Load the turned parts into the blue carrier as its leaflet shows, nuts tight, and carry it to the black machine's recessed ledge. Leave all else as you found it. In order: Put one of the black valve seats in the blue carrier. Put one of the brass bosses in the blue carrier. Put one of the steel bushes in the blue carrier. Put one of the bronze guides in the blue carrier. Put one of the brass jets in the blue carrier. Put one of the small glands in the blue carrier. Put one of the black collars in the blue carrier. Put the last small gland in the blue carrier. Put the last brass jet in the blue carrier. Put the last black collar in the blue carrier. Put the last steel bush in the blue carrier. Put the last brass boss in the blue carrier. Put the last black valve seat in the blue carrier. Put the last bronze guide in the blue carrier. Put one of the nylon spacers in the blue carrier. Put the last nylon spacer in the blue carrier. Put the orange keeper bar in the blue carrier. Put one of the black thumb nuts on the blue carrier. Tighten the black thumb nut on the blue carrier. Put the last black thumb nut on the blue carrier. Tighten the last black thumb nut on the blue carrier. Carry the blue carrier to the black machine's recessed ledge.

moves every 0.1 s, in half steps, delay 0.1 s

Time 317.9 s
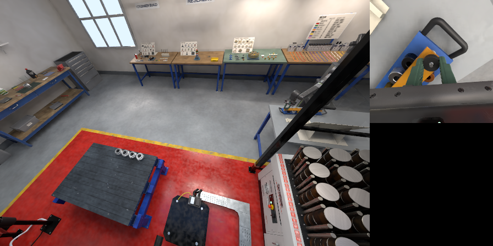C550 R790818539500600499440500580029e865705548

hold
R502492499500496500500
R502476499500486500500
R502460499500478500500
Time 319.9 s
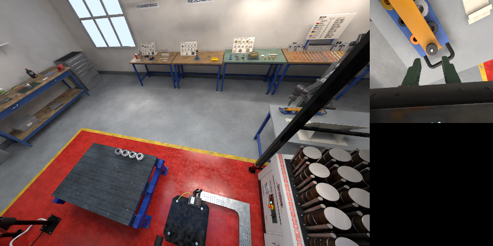C550 R790799539500600500449500414037e873699551

R500498500500394500500
R503498501500394500500
R503498501500396500500
R503498501500396500500
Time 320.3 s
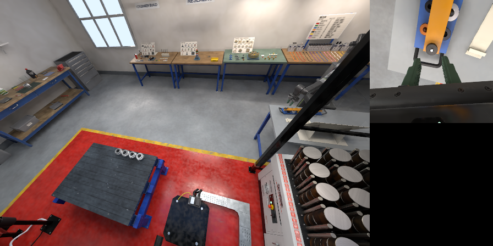C550 R790799539500600500524500403037e872699551

R502498499501396502500
R502500499501394502500
R503498501500394500500
R503498501500396500500
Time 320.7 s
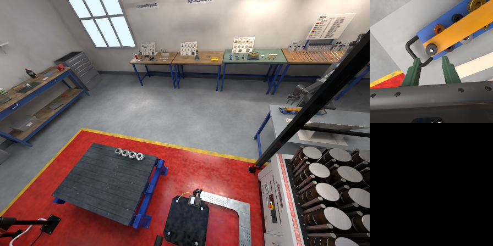C550 R790799539500600500586500448037e872699551

R503498501500396500500
R502498499500394500500
R502498499500394500500
R503500501498396501500
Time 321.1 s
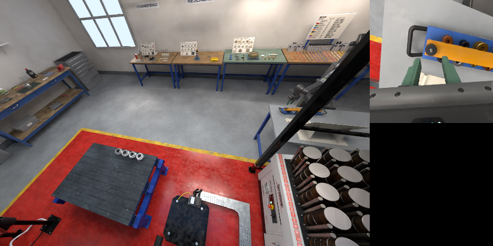C550 R790799539500600500597500524037e872699551

R503500501498396501500
R503498501501396502500
R502498499501394502500
R502498499500414500500
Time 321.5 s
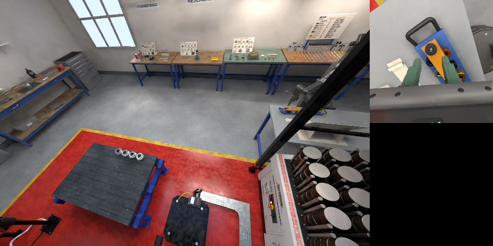C550 R790799539500600500552500585037e872699551

R501498502500456500500
hold
hold
hold
